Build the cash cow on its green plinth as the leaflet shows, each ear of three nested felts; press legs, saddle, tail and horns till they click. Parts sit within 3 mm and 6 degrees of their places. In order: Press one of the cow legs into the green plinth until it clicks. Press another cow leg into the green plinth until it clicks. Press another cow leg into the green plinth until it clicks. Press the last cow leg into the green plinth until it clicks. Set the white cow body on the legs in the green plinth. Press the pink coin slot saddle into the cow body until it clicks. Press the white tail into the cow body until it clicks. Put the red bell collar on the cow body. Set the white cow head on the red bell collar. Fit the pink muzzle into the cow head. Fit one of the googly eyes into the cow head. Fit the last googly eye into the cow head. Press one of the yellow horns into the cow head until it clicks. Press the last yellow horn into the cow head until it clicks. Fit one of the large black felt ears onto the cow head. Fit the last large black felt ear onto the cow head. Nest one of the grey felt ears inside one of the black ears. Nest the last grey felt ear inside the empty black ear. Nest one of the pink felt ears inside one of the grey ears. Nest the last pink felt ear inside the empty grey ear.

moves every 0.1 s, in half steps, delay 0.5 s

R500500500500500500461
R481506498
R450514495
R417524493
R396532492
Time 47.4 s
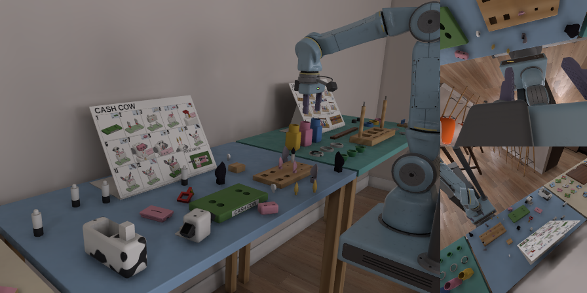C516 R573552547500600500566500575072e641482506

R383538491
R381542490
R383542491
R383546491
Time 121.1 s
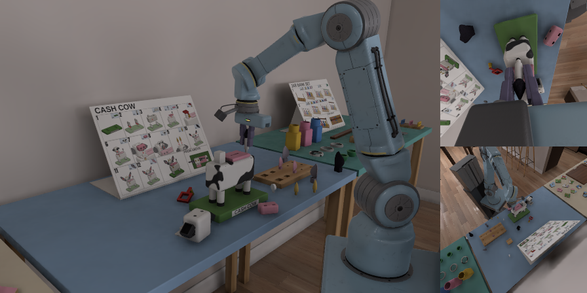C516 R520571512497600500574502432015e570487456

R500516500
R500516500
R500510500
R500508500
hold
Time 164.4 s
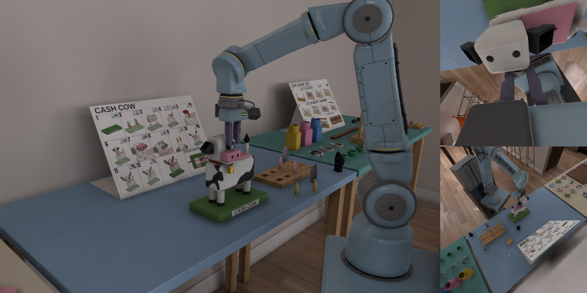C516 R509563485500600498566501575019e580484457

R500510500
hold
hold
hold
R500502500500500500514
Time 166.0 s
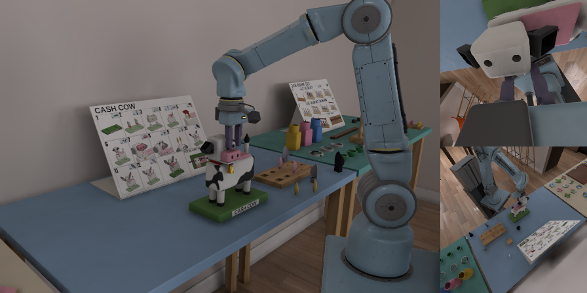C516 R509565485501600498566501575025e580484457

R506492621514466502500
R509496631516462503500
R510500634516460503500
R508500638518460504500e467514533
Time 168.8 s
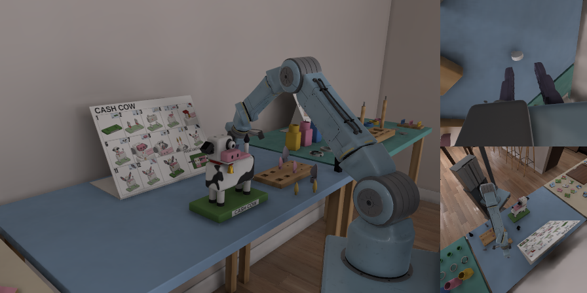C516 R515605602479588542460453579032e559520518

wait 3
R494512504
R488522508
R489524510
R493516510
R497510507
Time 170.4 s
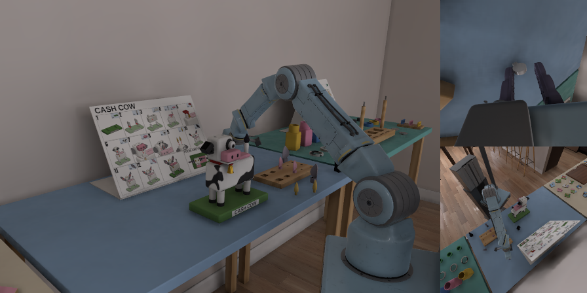C516 R513610605479588542459453579029e557524521

hold
R500500500500500500490
hold
hold
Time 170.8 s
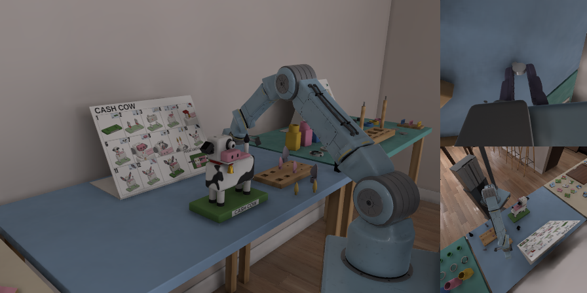C516 R513610605479588542459453579020e557524521

hold
hold
R501468498
R501430498e503470475
R500394500
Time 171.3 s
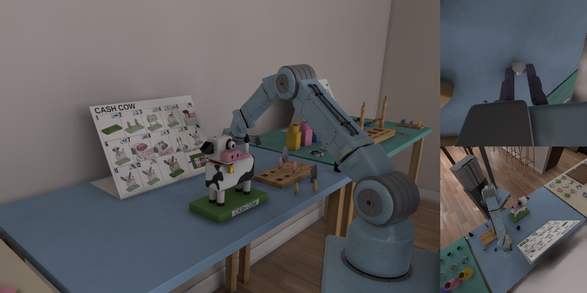C516 R513610605479588542459453579019e557524521

R499382502
R502372501
R503368499
R502372501
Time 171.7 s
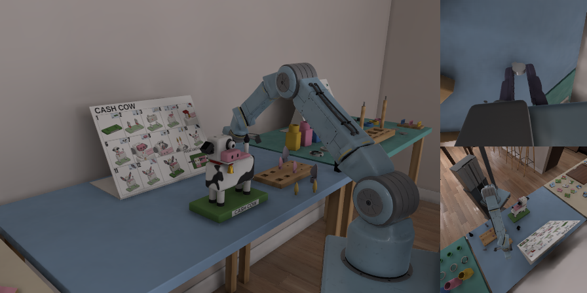C516 R513602604478588542460453578019e557521518

R501374494500502500500
R498398462498512499500
R494424425496522498500
R493460394496530498500
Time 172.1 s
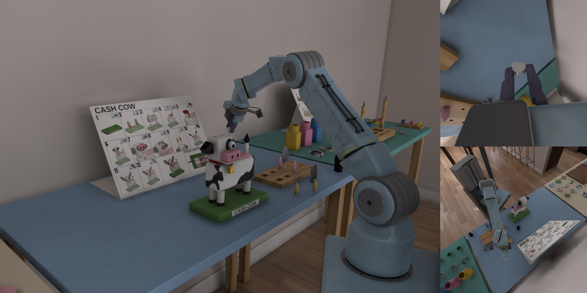C516 R513571604479588542459453578019e561513512

R494490379496534500500
R492502371494536499500
R492504371495536498500
R492504367495536498500
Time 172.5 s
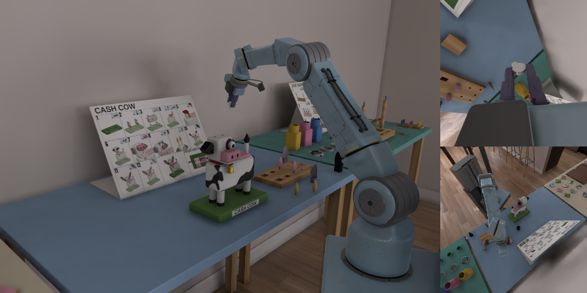C516 R513551593484589543469454583019e561506503

R491504369495536498500
R491504369497538497500
R491504369499538497500
R492502367499536497500
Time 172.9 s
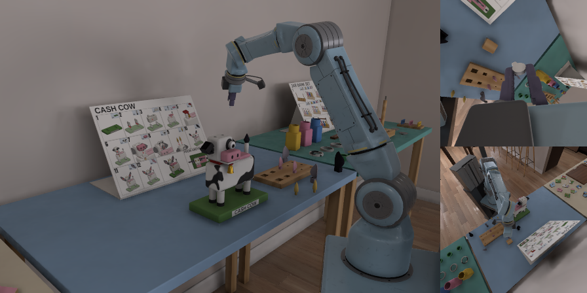C516 R511551569494590542489457590019e562495481

R493504370499536497500
R491504369502538496500
R490502368503536497500
R490504368503536497500
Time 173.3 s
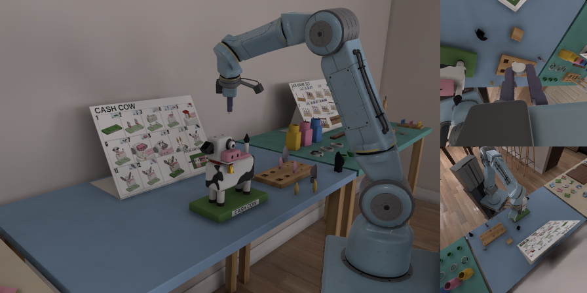C516 R509551536508591541517459589019e566489465

R491504369503536497500
R491510369503536497500
R493516380503532497500
R494534425502520496500
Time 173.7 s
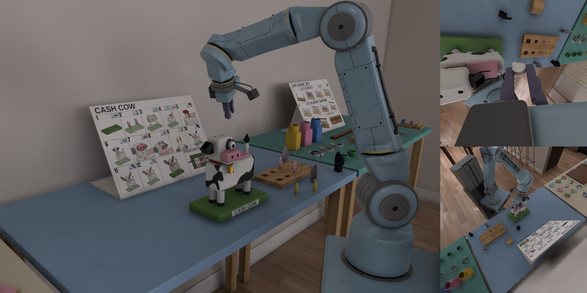C516 R508550511518590539538457582019e570487456

R496548465499510497500
R499536488
hold
hold
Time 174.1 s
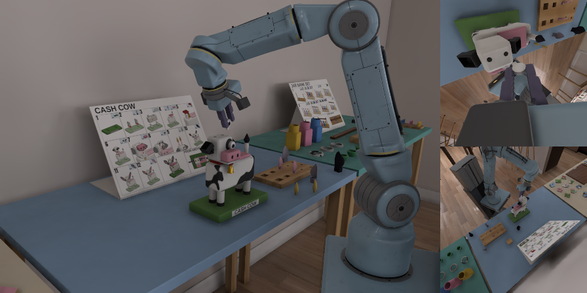C516 R506552484529589536557454568019e569487449

hold
hold
hold
hold
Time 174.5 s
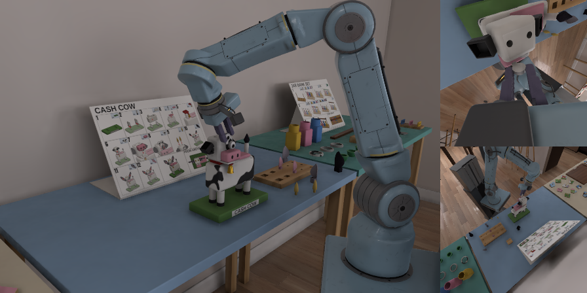C516 R506558480532588534559453565019e566488448

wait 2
R498510504501500498500
R496520505499498497500
R494522504499498497500e484506493
R497516503499498497500
R499512502
R501510503
hold
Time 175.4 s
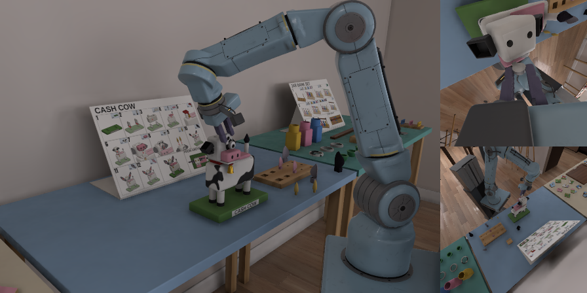C516 R506560480533588535559453566019e564489448

hold
hold
R498504499
R498508499
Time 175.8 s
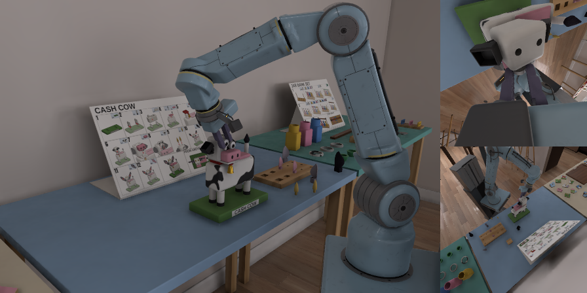C516 R505563481533588534557452567019e562489447

R500506500
hold
hold
hold
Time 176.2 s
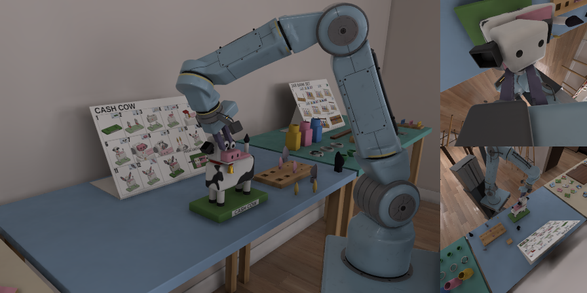C516 R505564481533588534557452567019e562489447

R500500500500500500514
R500500500500500500506
hold
hold
hold
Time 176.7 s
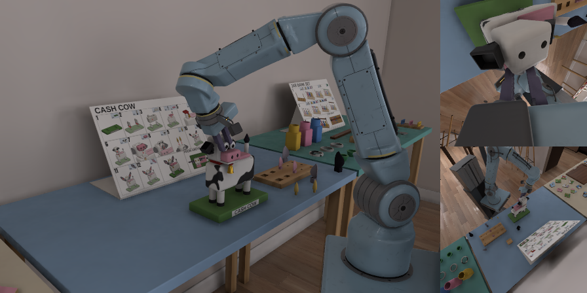C516 R505565481533588534557452567019e562490447

hold
hold
hold
R493480490
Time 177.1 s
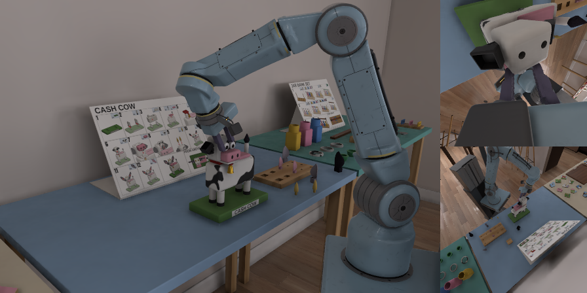C516 R505565481533588534557452567025e562490447

R491458487
R516444507496500505500
R551444534490502508500
R584464558485502513500
R600490570484500517500
R608500573483500519500
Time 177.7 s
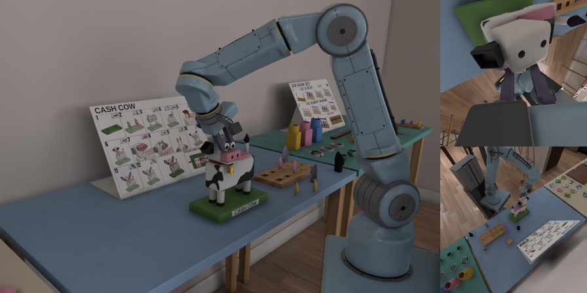C516 R504560479533588534557452567025e563489446

R609500574481500518500
R608500573481500518500
R606502572481502518500
R608502573481502518500
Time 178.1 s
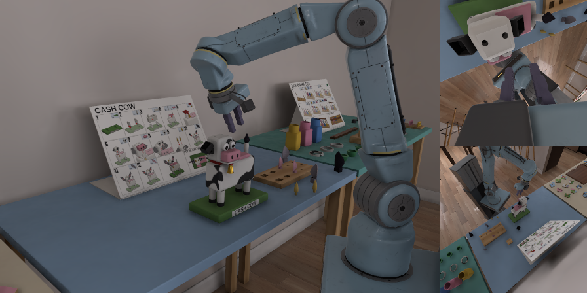C516 R517553488527593527561463570025e582484453

R602508570484502517500
R583546555487500514500
R552590535491500509500
R523618517
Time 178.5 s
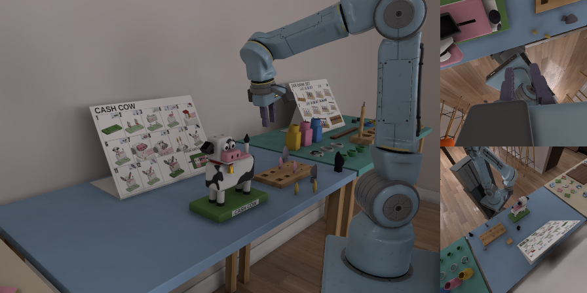C516 R544553506511599511566485574025e603482456

R506630505500500500500
R497630501
R497626501e369520533
R500598500e396524532
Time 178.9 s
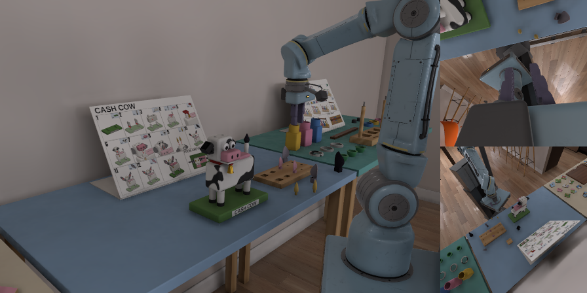C516 R560560518501600500567499575025e606482457

R501566498e435520528
R501534498
hold
R498500499
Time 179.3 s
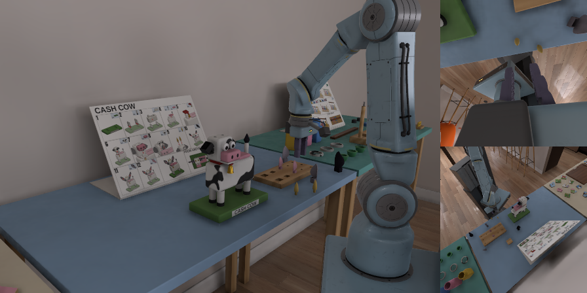C516 R562591519500600499567501575025e581484463

hold
hold
hold
hold
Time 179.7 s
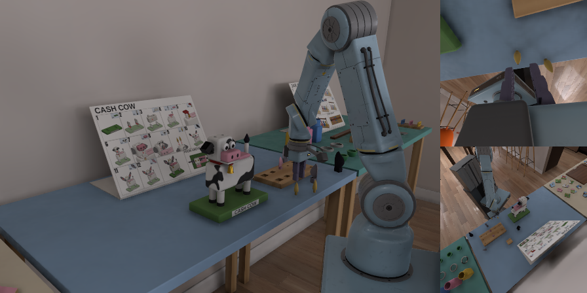C516 R562600519500600500567500575025e573487467

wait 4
R499522502
R499542502
R499546502
R502534501
R502520501
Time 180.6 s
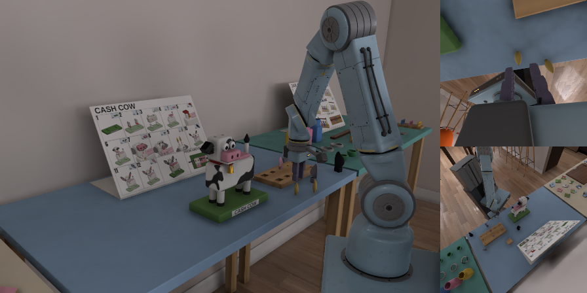C516 R562600519500600500567500575025e573487467

R501506503
hold
hold
R500500500500500500483
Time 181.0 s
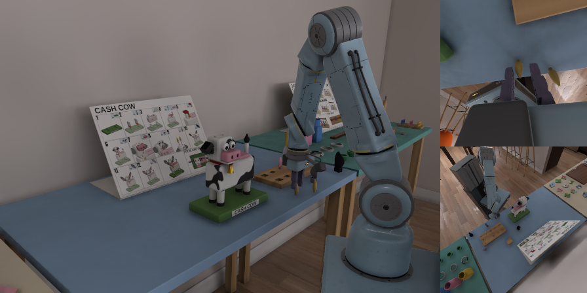C516 R562609519500600500567500574025e566491473

hold
hold
hold
hold
hold
